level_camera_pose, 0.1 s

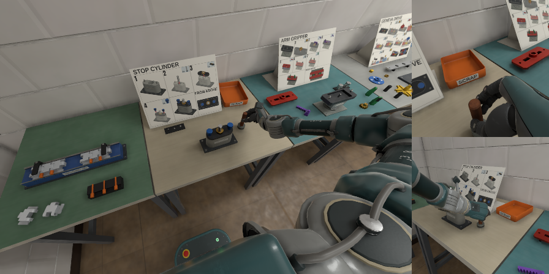R 193 588 526, -59 74 34, 50 0 87, 13, tips 14 32 124, 24 61 125, 6 61 125, -10 42 56, -22 42 51. Base. Head -20 55. Camera 671, 0 82 57, 100 0 0
R548647381441574534550500587013t500500500i500500500m500500500r500500500l500500500 B500500500 E500500

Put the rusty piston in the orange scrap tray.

R548643381441574534550500587000t503514496i499492498m500494497
